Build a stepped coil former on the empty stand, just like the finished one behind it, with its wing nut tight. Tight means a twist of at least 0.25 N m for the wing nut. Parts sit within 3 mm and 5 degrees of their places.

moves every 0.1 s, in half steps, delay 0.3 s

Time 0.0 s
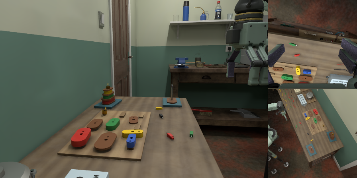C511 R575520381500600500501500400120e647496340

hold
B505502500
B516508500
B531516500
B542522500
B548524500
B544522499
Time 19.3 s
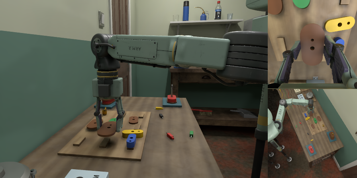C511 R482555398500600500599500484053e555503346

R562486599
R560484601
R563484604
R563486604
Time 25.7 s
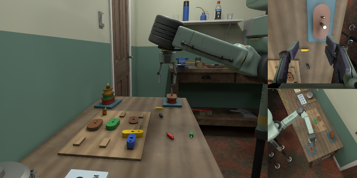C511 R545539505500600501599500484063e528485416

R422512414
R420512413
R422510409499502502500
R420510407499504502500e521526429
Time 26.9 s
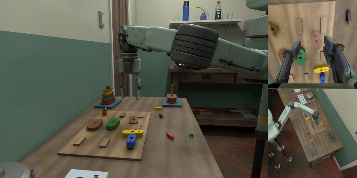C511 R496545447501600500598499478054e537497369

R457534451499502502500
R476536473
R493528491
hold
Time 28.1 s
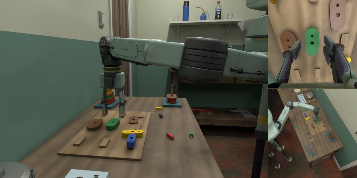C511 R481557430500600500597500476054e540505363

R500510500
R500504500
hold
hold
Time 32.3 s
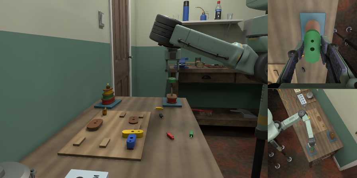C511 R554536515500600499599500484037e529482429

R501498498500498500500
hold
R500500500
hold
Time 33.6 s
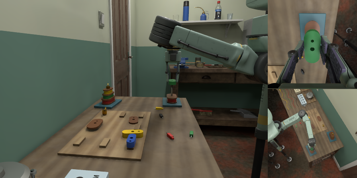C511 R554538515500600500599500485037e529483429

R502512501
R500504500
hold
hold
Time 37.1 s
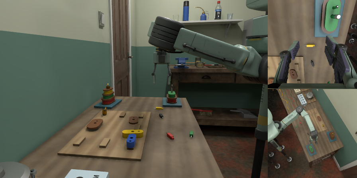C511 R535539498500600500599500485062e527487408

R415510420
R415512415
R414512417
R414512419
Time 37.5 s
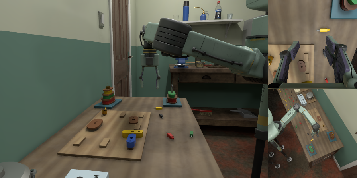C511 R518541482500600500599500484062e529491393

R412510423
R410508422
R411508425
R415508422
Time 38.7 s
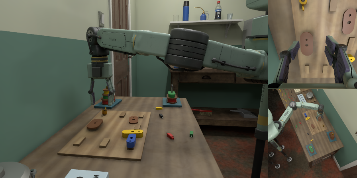C511 R468548435501600500599499484062e534500375

hold
hold
hold
hold
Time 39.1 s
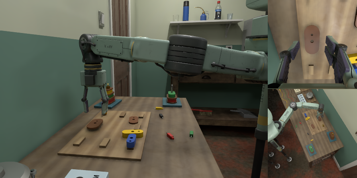C511 R463554431500600500599500484062e533503374

R500498500
hold
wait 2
R502514501
R502528501
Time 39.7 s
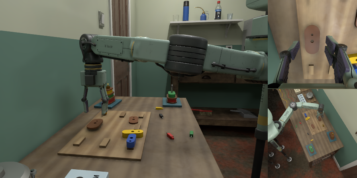C511 R463554431500600500599500484062e533502374

R500544500
R498550499
R499544497
R499528497
R501514498
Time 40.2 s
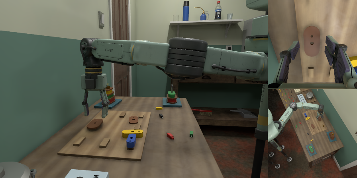C511 R463559431500600500599500484062e533505374

hold
hold
hold
R500498500500498500474
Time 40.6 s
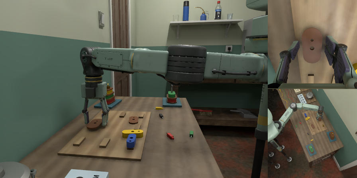C511 R463566430500600500599500484062e533508373

hold
hold
hold
hold
hold
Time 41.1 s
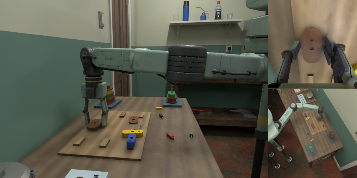C511 R463565430500600500599500485053e533508373

hold
hold
hold
hold
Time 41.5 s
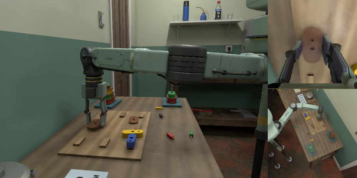C511 R463565430500600500599500485045e533508373

R500494500
R499484502
R506464507
R518444514
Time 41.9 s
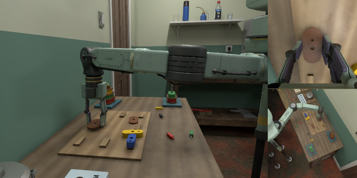C511 R463565430500600500599500485045e533508373

R535438531
R557448552
R572468569e500488504
R580476574
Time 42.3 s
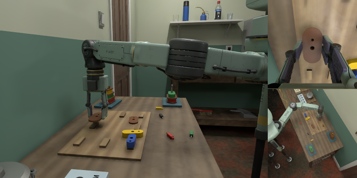C511 R466557432499600500599501485045e534505373

R583482578
R583484580
R583486580
R583488580
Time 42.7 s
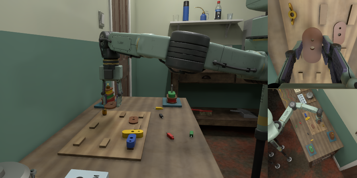C511 R480550446499600499599501485045e534501374

R582488577
R582488577
R580484576
R580484574
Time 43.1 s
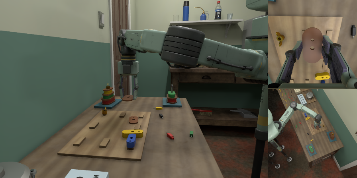C511 R497547462499600499599501485045e532497378

R584484576
R584484576
R582484575
R583484578
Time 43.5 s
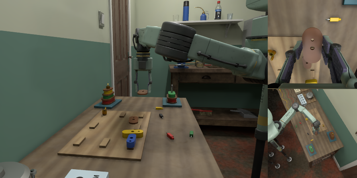C511 R514544478499600499599501485045e529494388

R583484578
R582484577
R578484575
R578484575
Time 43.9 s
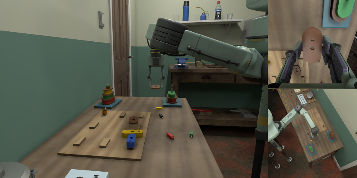C511 R529541491499600499599500485045e527489402

R569492566
R555502552
R536512533e500510539
R519518516
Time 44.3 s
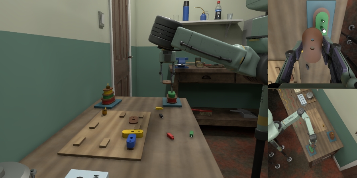C511 R548538509500600499599500485045e528485419

R507516505
R500508500
hold
hold
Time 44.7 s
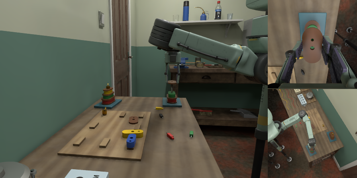C511 R554540515500600499599500485045e529485429

R500504500500498500500
R501508498
R499514497
R498516499
R498512499
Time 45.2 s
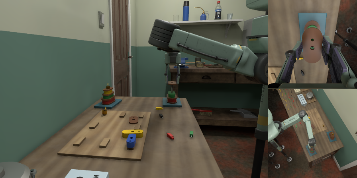C511 R554541515500600500599500485045e528486429

R500504500
hold
hold
R500510500
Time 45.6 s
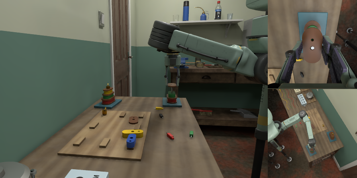C511 R554544515500600500599500485045e528487429

R500524500
R500542500
R500550500
R500542500
R500528500
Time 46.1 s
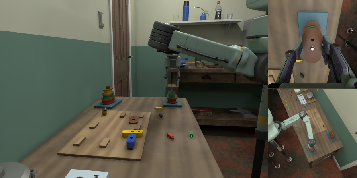C511 R554546515500600500599500485045e528488429

hold
R500508500
hold
hold
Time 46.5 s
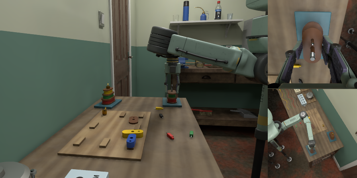C511 R554554515500600500599500485045e527492429

R500508500500500500514
hold
R500504500
hold
hold
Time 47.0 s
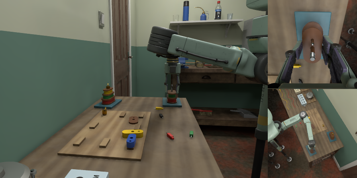C511 R554554515500600500599500485045e527492429

hold
R500494500
R500482500
R497462497
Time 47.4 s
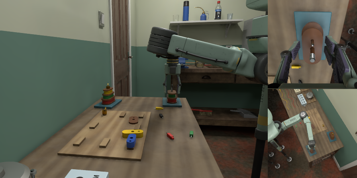C511 R554555515500600500599500485059e527492429

R495436492500502500500
R485428473500510500480
R469438443500522500500
R456464414500532500500
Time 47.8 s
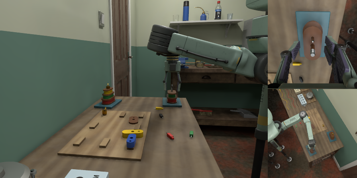C511 R554550514500600500599500485059e527490428

R452490402501536498500
R454504398498536499500
R451508395498538499500
R453508396498538499500
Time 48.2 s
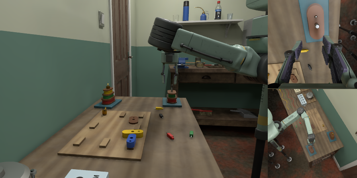C511 R547539502499600501595501469044e527486416

R452510398498538499500
R454510398497536501500e532510396
R454510398498536499500e540504398
R454510398498536499500e542510405
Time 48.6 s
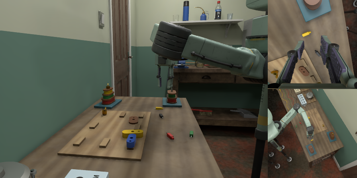C511 R539540483500600501585500448039e528493394

R451510399498538499500e551502408
R449510401499538502500e552502415
R449508399499538502500e554512422
R450506397500538500500e559500426
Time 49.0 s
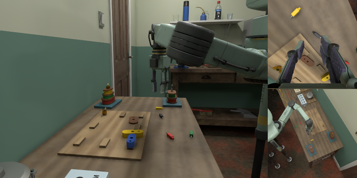C511 R528542460500600500567500426039e535496373

R452510398498538499500e557502436
R452506402497536501500e549512446
R451508399498538499500e551506451
R449508399500538500500e553492456
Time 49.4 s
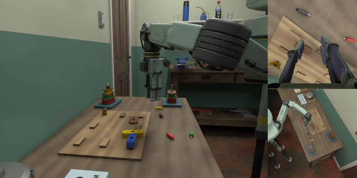C511 R518544439500600501544501410039e547497356

R455510407499534502500e544500465
R460518416499530502500e532516472
R464528426497528501500e524526477
R477532448498520499500
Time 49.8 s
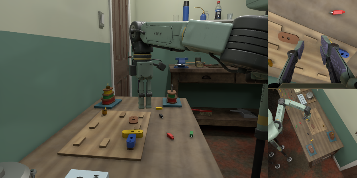C511 R508545418500600501520501402039e558498346

R491532475
R498524493499502502500
hold
R500502500
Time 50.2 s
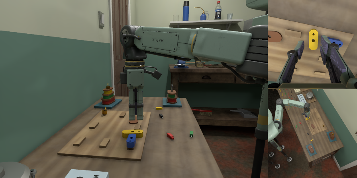C511 R502550406501600500504500400039e563502341

R500500500500500500500
hold
R500508500
R498520499
R498534499
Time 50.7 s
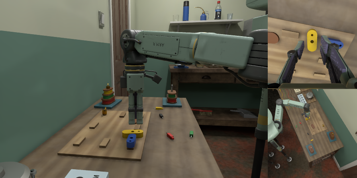C511 R502553405500600500503500400039e564504340

R496546500
R497546501
R500534500
R502518501
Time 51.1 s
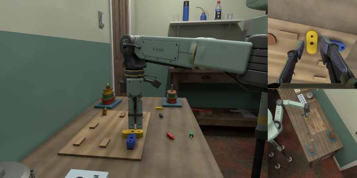C511 R501558405500600500503500400039e564505340

hold
R500502500
hold
hold
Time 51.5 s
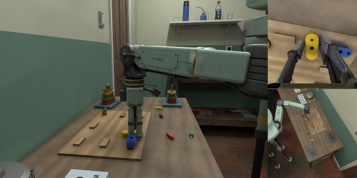C511 R501564405500600500503500400039e564509340

R500500500500500500481
hold
hold
hold
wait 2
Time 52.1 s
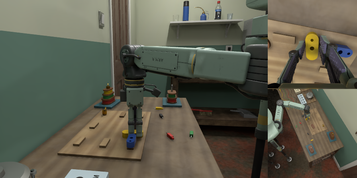C511 R501565405500600500503500400031e564509340

hold
hold
R500494500
R500482500
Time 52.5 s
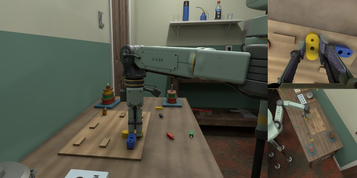C511 R501565405500600500503500400029e564509340

R503464508500498500500
R509444521500494500500
R521438545500486500500
R534448573500476500500
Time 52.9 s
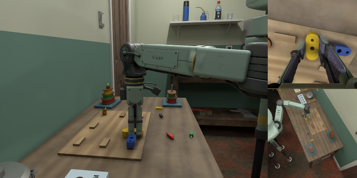C511 R501563405500600500503500400029e564508340

R542466590500468500500
R549478599501464498500
R550482597501464498500
R548482596501464498500
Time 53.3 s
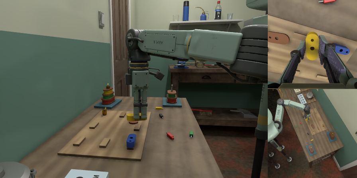C511 R506551416499600500515500401029e561502343

R546482597502464501500
R549482601502464501500
R548482598501464498500
R548482602501464498500
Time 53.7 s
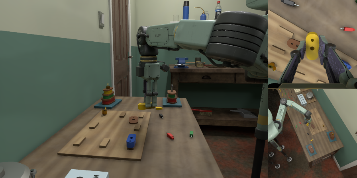C511 R516547436500600499540499409029e552495351

R546482602502462501500
R548482602502462501500e454490585
R548480602502462501500e455496592
R548480602501464498500e455502598
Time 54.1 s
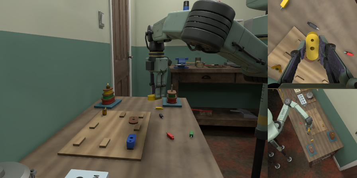C511 R526544456500600499562499421029e543486366

R546478602500464500500e462498603
R546482602502464501500
R544484601502464501500e480492606
R547480600502464501500e484500607
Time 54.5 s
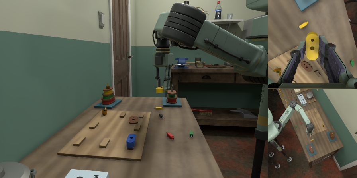C511 R536539477500600499580499441029e534484385

R548482598502464501500e493494607
R543488592502464501500e503486598
R539494582502468501500e500504588
R535502570502474501500e500518577
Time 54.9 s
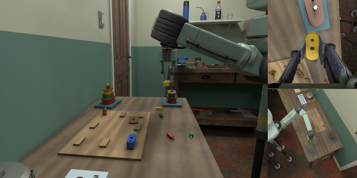C511 R544536496500600499592500460029e529483407

R523512545500484500500
R511518521
R500516504503498499500
R498510499
